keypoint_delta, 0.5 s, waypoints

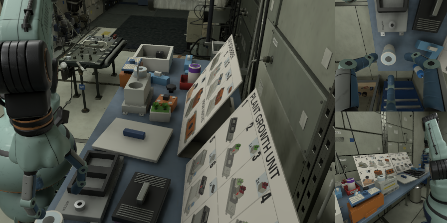R -201 419 397, 1 100 0, 79 0 -61, 67, tips 0 -42 146, 36 21 146, -36 21 146. Base. Camera 573, 2 51 86, 100 -3 0

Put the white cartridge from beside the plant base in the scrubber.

R491528485496500499505499495t500499500i500500500m499501500 B500500500
